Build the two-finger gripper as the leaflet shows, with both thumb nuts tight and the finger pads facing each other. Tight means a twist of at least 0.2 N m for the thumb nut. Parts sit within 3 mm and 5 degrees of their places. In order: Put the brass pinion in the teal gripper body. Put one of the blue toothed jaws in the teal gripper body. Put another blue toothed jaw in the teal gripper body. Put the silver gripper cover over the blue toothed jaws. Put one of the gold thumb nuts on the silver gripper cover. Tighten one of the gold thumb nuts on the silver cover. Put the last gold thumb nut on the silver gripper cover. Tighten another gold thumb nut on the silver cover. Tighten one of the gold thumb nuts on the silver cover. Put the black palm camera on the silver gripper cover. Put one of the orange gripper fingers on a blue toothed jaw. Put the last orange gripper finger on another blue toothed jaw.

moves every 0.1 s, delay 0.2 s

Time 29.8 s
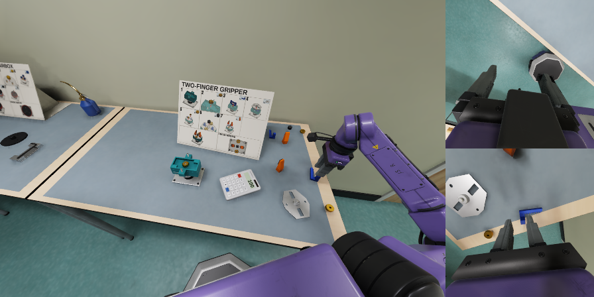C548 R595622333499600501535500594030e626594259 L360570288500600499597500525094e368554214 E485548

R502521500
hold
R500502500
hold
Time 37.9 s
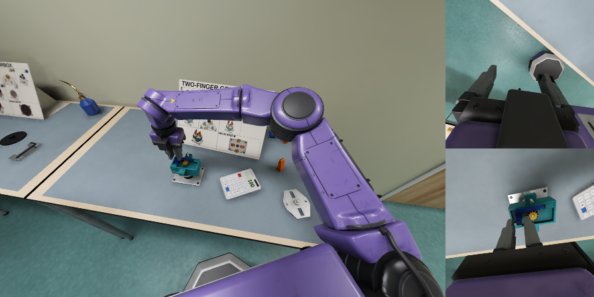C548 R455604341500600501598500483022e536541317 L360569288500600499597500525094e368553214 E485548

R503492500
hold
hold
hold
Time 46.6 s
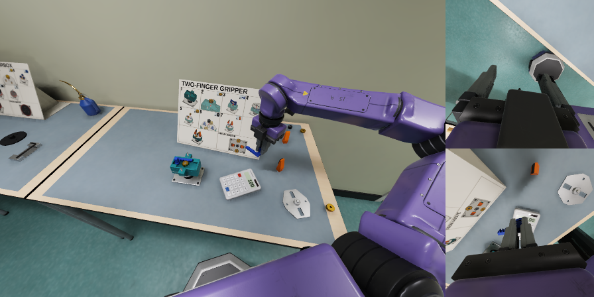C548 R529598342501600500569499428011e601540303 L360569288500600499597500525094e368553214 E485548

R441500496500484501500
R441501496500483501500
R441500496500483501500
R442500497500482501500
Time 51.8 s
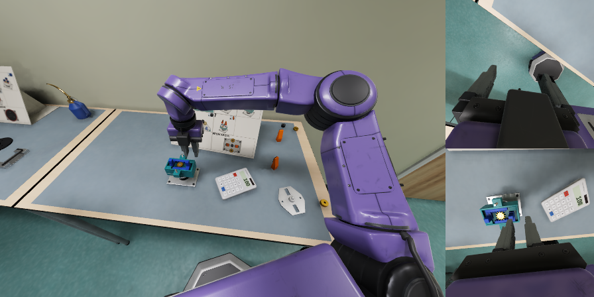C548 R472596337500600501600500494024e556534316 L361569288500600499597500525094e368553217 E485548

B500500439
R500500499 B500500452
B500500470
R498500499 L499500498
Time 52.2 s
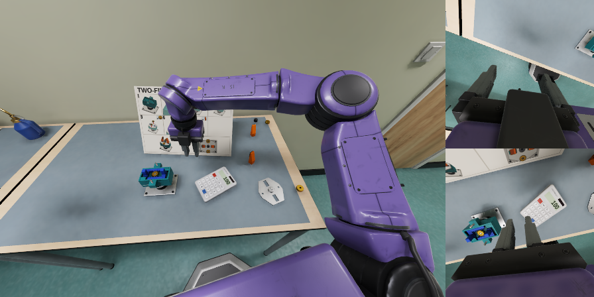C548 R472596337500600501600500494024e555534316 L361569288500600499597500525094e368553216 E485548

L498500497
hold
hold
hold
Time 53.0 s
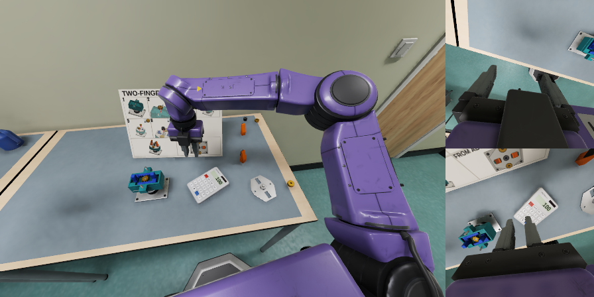C548 R472596337500600501600500494024e553534317 L360569288500600499597500525094e368553214 E485548

R520501499500495500506
R536502498500492500500
R547504497500490500503
R553507496500488500500
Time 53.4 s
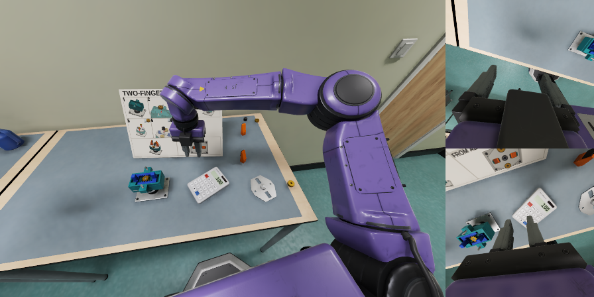C548 R476597337500600501600500498030e560534317 L360569288500600499597500525094e368553214 E485548

R554510495500488500503
R553513494499488499500
R553515492499488499500
R552518491499488499500
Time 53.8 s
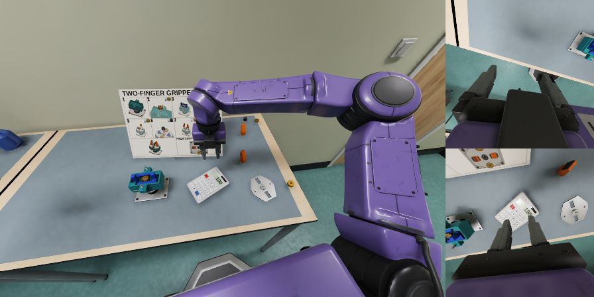C548 R491599336499600501600501510036e573535316 L360569288500600499597500525094e368553214 E485548

R552521491500489500500
R551522491500489500500
R551524490500490499500
R547526488500490499500
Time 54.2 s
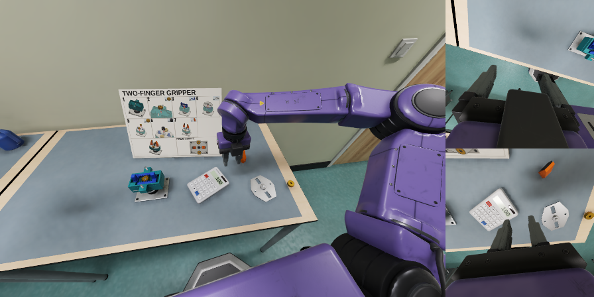C548 R509604333499600501597501523036e590539311 L360569288500600499597500525094e368553214 E485548

R544530486500491499500
R541533485500491499500
R539534484499492499500
R532530486499494499500
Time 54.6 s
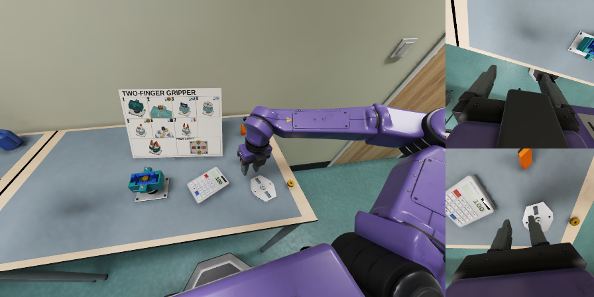C548 R527615328499600501593501536036e608548301 L360569288500600499597500525094e368553214 E485548

R524523488500496499500
R514514493500497499500
hold
hold
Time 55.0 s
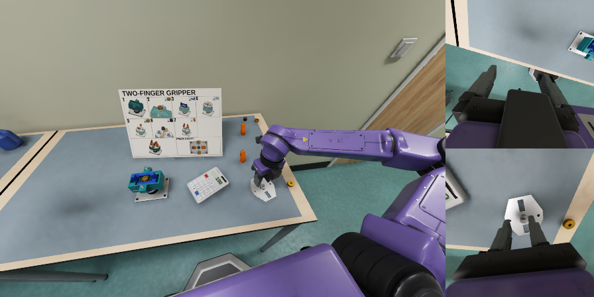C548 R538625323499600501590500543036e616556294 L360568288500600499597500525094e368553214 E485548

hold
R500502501
R501505500
R502509500
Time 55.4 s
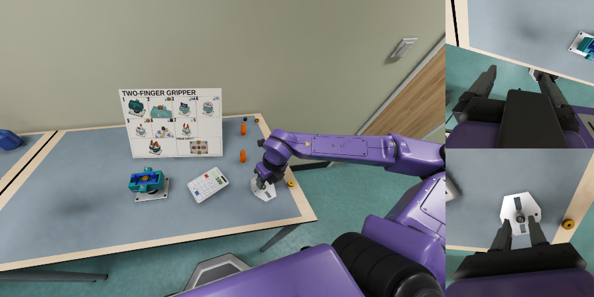C548 R539626323500600500590500544036e616556294 L360569288500600499597500525094e368553214 E485548

R502512499
R501513500
R500514500
R500512500
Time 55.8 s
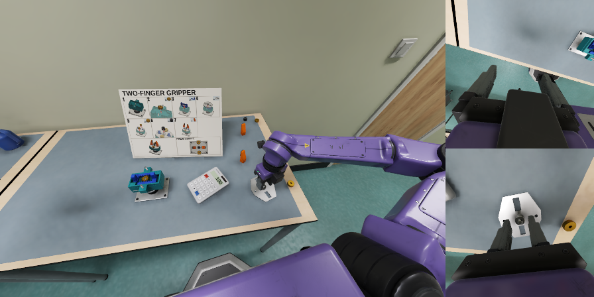C548 R539629323500600500590500544036e616557294 L360569288500600499597500525094e368553214 E485548

R500510500
hold
hold
hold
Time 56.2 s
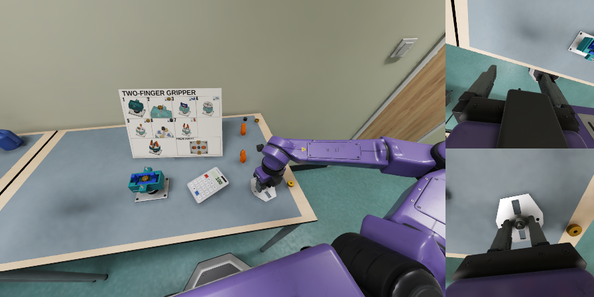C548 R539633323500600500590500544036e616557295 L360569288500600499597500525094e368553214 E485548

R500501500
R500501500500500500464
hold
hold
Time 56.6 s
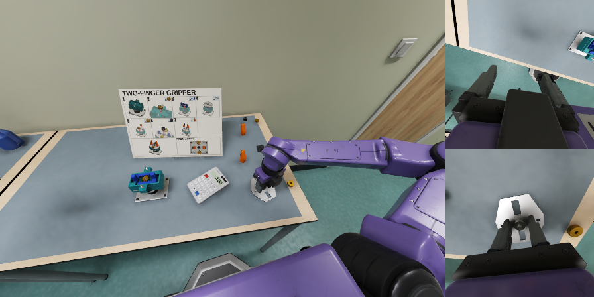C548 R539633323500600501590500544022e616558295 L360569288500600499597500525094e368553214 E485548

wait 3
R500494500
R499484501
R495471502
R489462503500498500500
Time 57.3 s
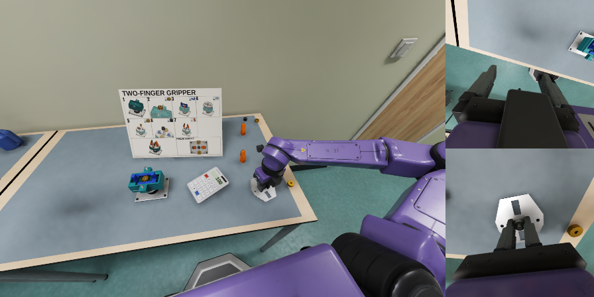C548 R539631323500600500590500544021e616557295 L360569288500600499597500525094e368553214 E485548

R478461504500493500500
R469466505500488500500
R462474505500484500500
R458479505500482501500
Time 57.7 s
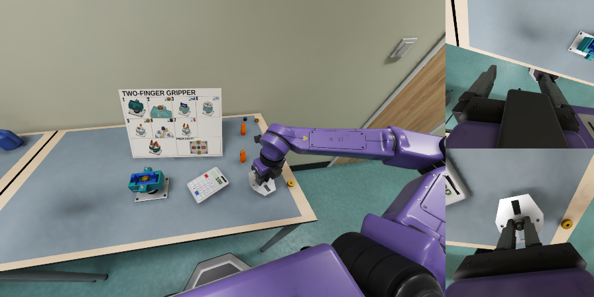C548 R533619324500600501587500549021e611550298 L360568288500600499597500525094e368553214 E485548

R456483504500481501500
R455484503500480501500
R454486502500480500500
R453486503500480501500
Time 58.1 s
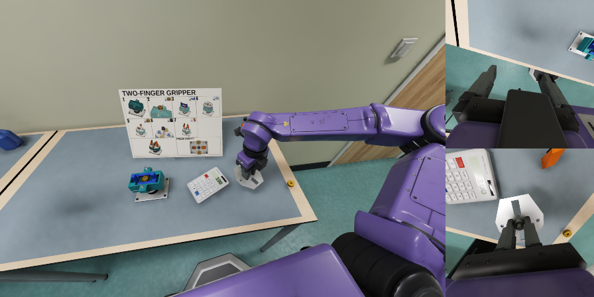C548 R518612326500600500574500567021e598541306 L360569288500600499597500525094e368553214 E485548

R453487503500480501500
R453487503500480501500
R453487501500479501500
R452487500500479501500
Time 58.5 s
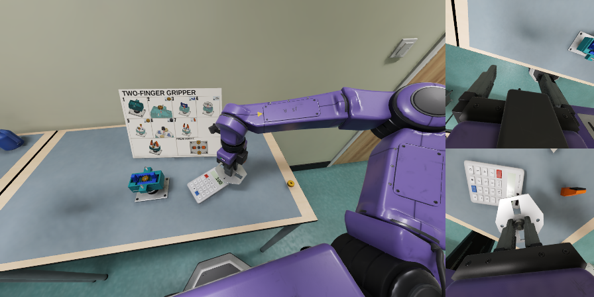C548 R502607327500600500556500583021e583536313 L360569288500600499597500525094e368553214 E485548

R453488500500479501500
R453489499500479501500
R453489499501479501500
R453490499501479501500
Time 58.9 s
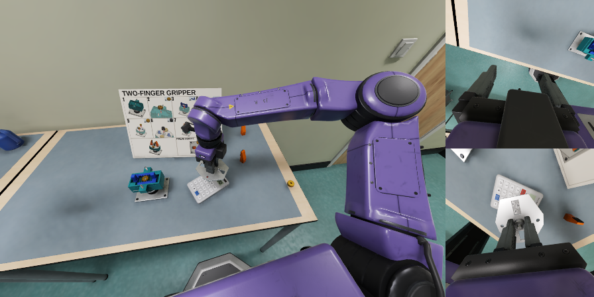C548 R486603327500600500533500594021e568534316 L360569288500600499597500525094e368553214 E485548

R453492500500480500500
R452494500500481500500
R452496500500483501500
R452498499501485501500
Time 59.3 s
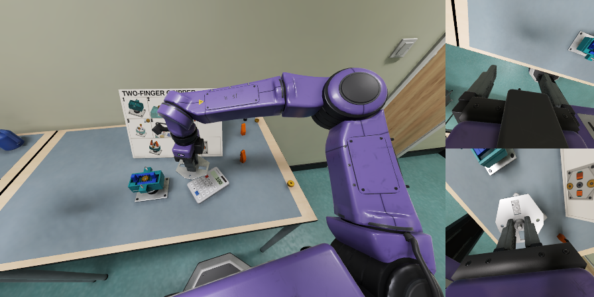C548 R470600326500600499510500600021e552533316 L360569288500600499597500525094e368553214 E485548

R452499498501487501500
R454499496501488501500
R460499495500491501500
R470500496500493501500
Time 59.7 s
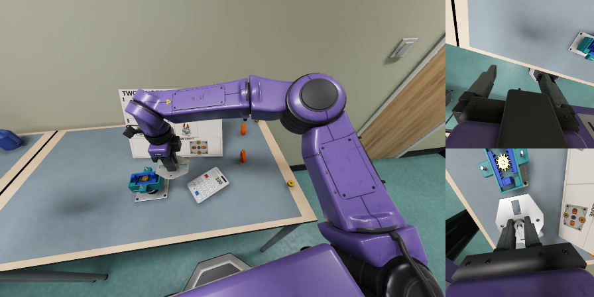C548 R453599325500600500493500600021e535536314 L360569288500600499597500525094e368553214 E485548

R483500498
R493500500
hold
hold
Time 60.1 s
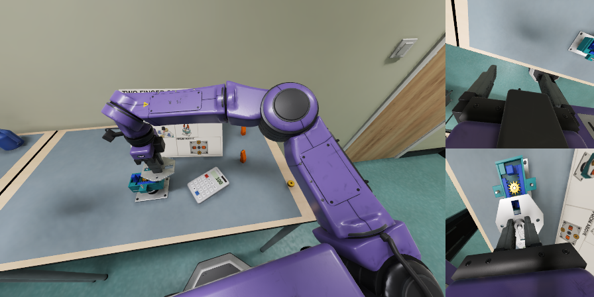C548 R445599324499600500486500599021e528537312 L360569288500600499597500525094e368553214 E485548

hold
R496500500
R492500498
R485501497
R480501496
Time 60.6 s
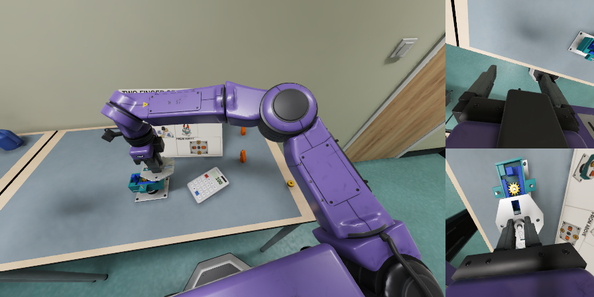C548 R445599324499600500487500599021e527538312 L360569288500600499597500525094e368553214 E485548

R476502496
R475503495
R476506495
R478508496
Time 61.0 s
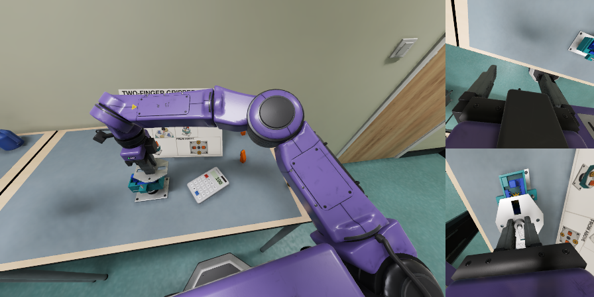C548 R438600323500600499487500599021e519541308 L360569288500600499597500525094e368553214 E485548

R484510497
R491510499
R498508499
hold
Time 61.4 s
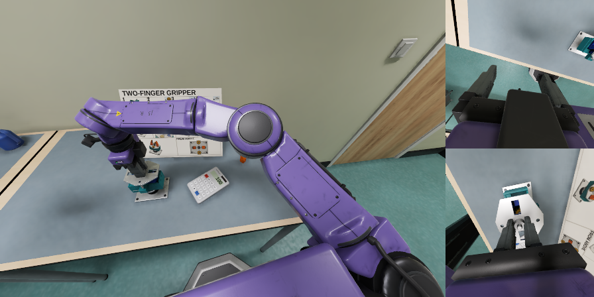C548 R431603322500600500486500599021e512544305 L360569288500600499597500525094e368553214 E485548

R501500500
hold
hold
R500500501
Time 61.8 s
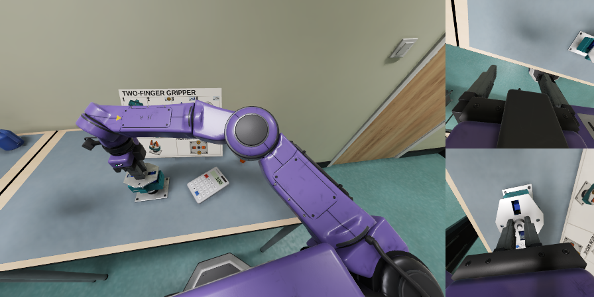C548 R430605322499600500487500599021e512545306 L360569288500600499597500525094e368553214 E485548

hold
R500502501
R500503500
R499503500
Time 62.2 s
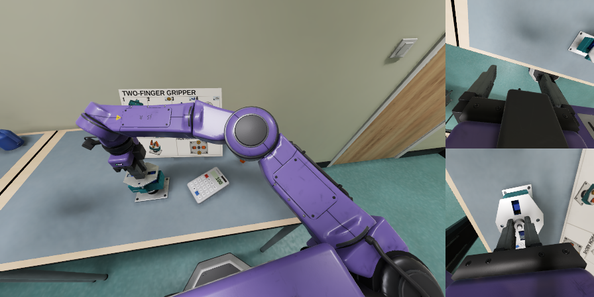C548 R430605322499600500487500599021e512545306 L360569288500600499597500525094e368553214 E485548

R500503500
R500502500
R501502500
hold
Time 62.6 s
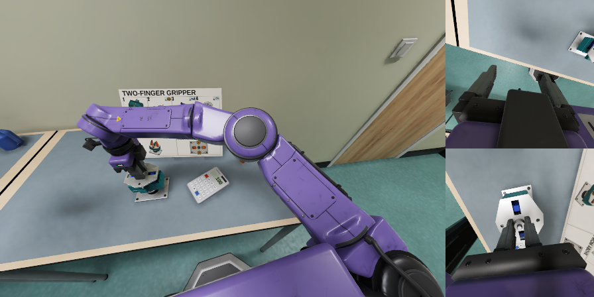C548 R430606322499600500487500599021e512546306 L360569288500600499597500525094e368553214 E485548

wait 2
R500500500
R500501500500499500500
R500502500
R501503500
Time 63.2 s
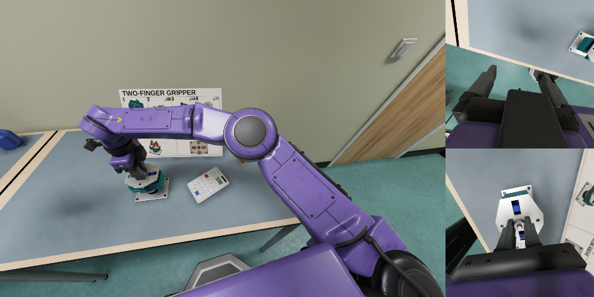C548 R430606322499600500487500599021e512546306 L360569288500600499597500525094e368553214 E485548

R500503500
R500503500
hold
hold
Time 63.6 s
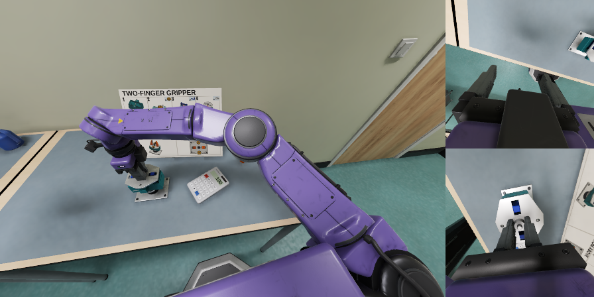C548 R430607322499600500486500599021e512547306 L360569288500600499597500525094e368553214 E485548

hold
R500500500
R500502500
R500504500
R500506500
R500506500
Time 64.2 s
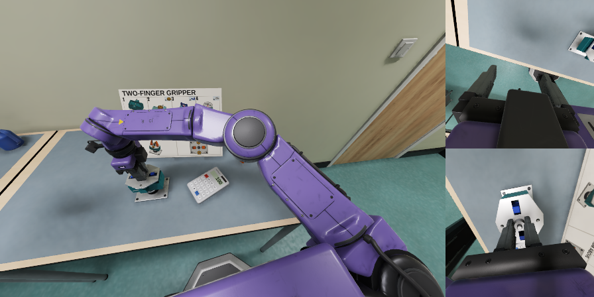C548 R430608322499600500486500599021e512547306 L360569288500600499597500525094e368553214 E485548

R500506500
R500505500
R500504500
hold
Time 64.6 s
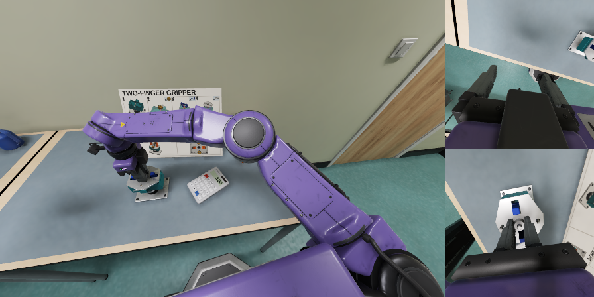C548 R430610322499600500486500599021e512548307 L360569288500600499597500525094e368553214 E485548

hold
hold
R500503500500500500514
R500503500500500500509
hold
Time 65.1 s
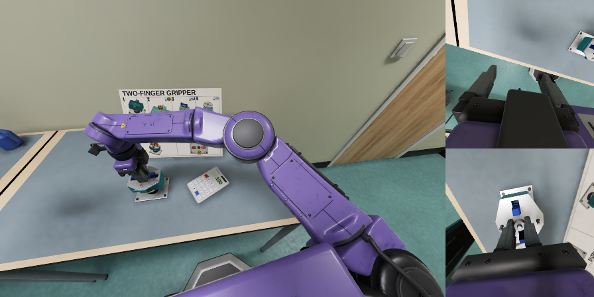C548 R430611322499600500486500599030e512548307 L360569288500600499597500525094e368553214 E485548

hold
hold
hold
R500498501
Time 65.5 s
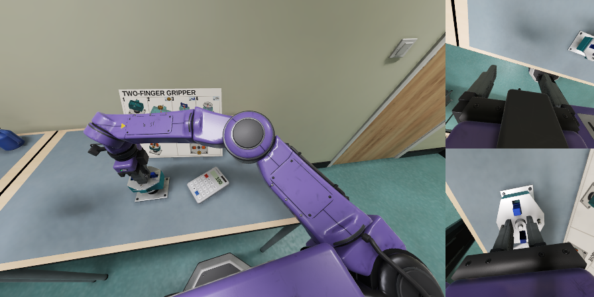C548 R430611322499600500486500599029e512548307 L360569288500600499597500525094e368553214 E485548

R500493501
R500485501
R501478500
R504474500500498500500
R508475501500496500500
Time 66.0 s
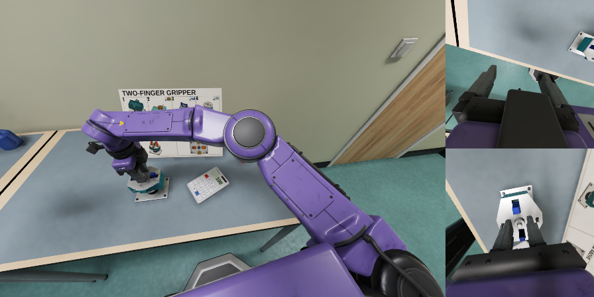C548 R430607322499600500486500599030e512546306 L360569288500600499597500525094e368553214 E485548

R510480502500494500500
R510486501500495500500
R507492500
hold
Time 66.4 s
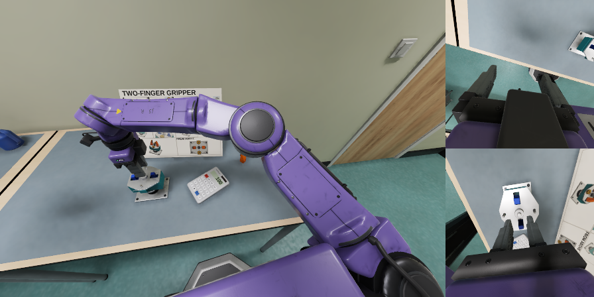C548 R433599323499600500480500598030e515542306 L360569288500600499597500525094e368553214 E485548

hold
hold
hold
R509500502500498500503
R520500505500496500506
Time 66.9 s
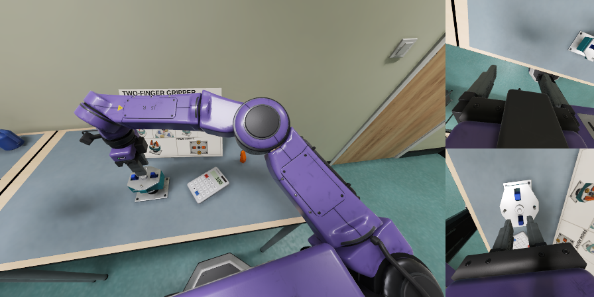C548 R434599322499600500480500598030e516541306 L360569288500600499597500525094e368553214 E485548

R536500508500494500500
R547500510500493500503
R554499510500492500500
R555499509500491500503
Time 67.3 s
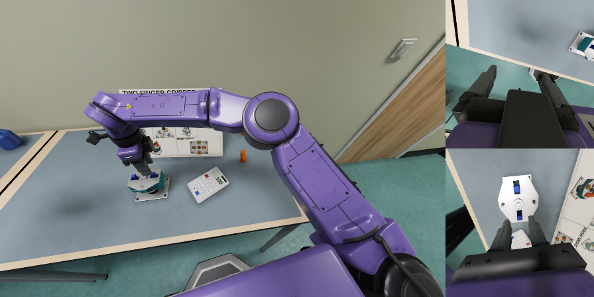C548 R442599324499600500475500597039e526538312 L360569288500600499597500525094e368553214 E485548

R555499508499491499500
R554500508499491499500e551490507
R555500508499491499500
R555501506500490499500
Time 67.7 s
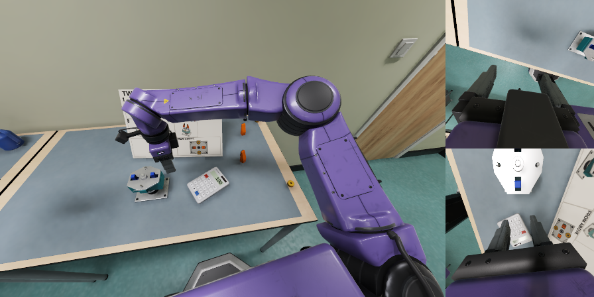C548 R460599327499600500465499594042e545535317 L360569288500600499597500525094e368553214 E485548

R555502505500490499500
R555503504500490499500
R555503503499490499500
R556502501499490499500
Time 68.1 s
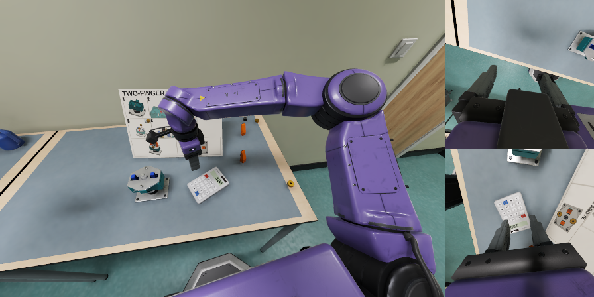C548 R479599330499600500454499589042e563534317 L360569288500600499597500525094e368553214 E485548

R556503500499490499500
R556504500500490499500
R555506499500490499500
R555506499500490499500
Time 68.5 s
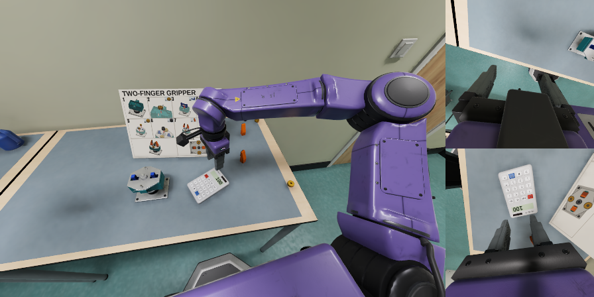C548 R496600330499600500445500584042e577534314 L360569288500600499597500525094e368553214 E485548

R554507498500490499500
R554508497500490499500
R554509496500490499500
R554510496499489499500
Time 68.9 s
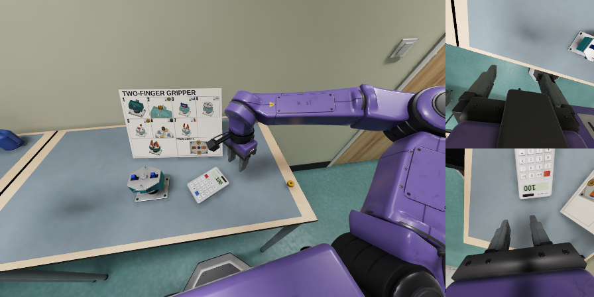C548 R514602330499600500436499577042e595538307 L360569288500600499597500525094e368553214 E485548

R554512497499489499500
R554514498500489499500
R554515499500490499500
R553516499500489499500
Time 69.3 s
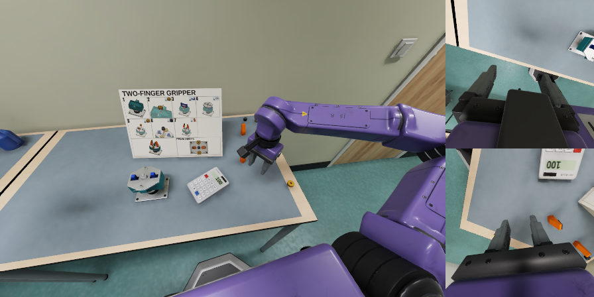C548 R535606328499600500425499567042e614549294 L360569288500600499597500525094e368553214 E485548

R552519499500489499500
R550522499500488499500
R546529498500489499500
R541533497499489498500
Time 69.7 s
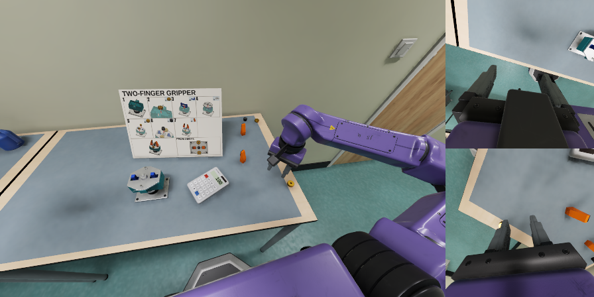C548 R553612328498600500417499556042e625567281 L360569288500600499597500525094e368553214 E485548

R532534497499491498500
R523528498500494498500
R513518500500497499500
hold
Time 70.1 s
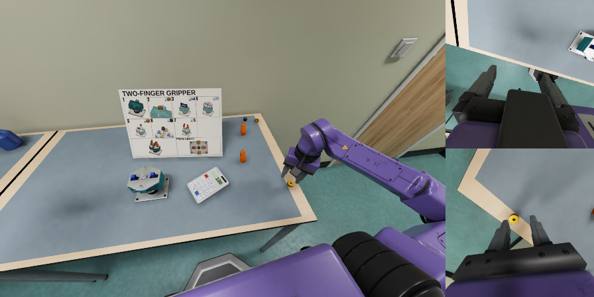C548 R566623327499600499411499546042e627583270 L360569288500600499597500525094e368553214 E485548

hold
hold
hold
R501503499500500499497
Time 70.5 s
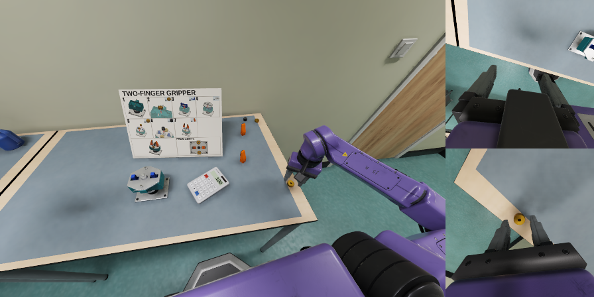C548 R569626327499600499410500544042e627584269 L360569288500600499597500525094e368553214 E485548

R501507499500500500494
R502512500
R502515500
R501514501
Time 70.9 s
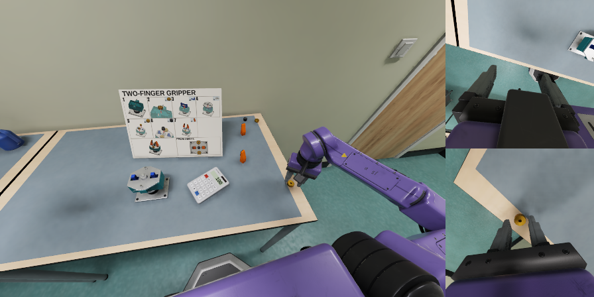C548 R569628327499600499410500544036e627585268 L360569288500600499597500525094e368553214 E485548

R500512500
hold
R499503500
hold
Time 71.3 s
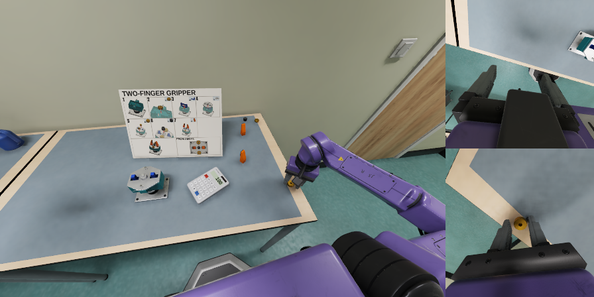C548 R569632327499600499410500544036e627586267 L360569288500600499597500525094e368553214 E485548

hold
hold
R500500501
R501500501500500500464
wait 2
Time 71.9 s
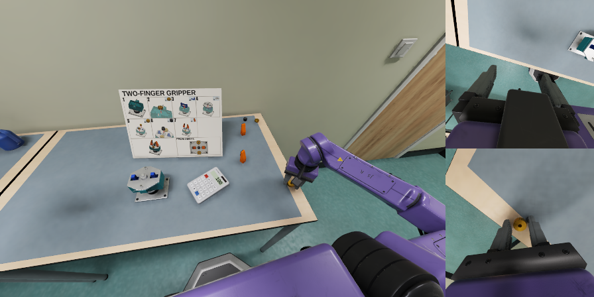C548 R569633327499600499410500544036e627586268 L360569288500600499597500525094e368553214 E485548

R500500500
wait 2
R500490500
R499480499
R494465499500499500500
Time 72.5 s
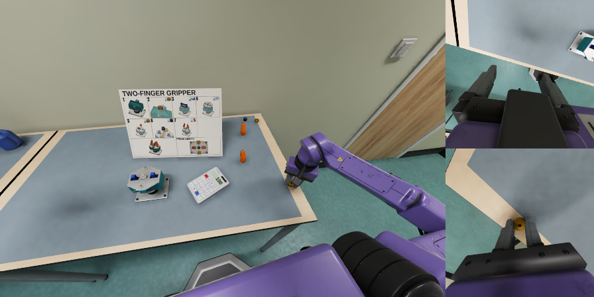C548 R569633327499600499410500544025e627586268 L360569288500600499597500525094e368553214 E485548

R486457499
R473457500500497499500
R461465499500495500500
R452474498500493500500
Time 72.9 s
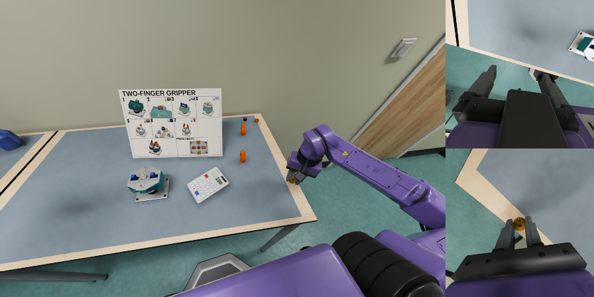C548 R566621327499600500410500543025e627579273 L360569288500600499597500525094e368553214 E485548

R448480498500493501500
R447484497500492501500
R446486496500492501500e468450536
R445489495500492502500
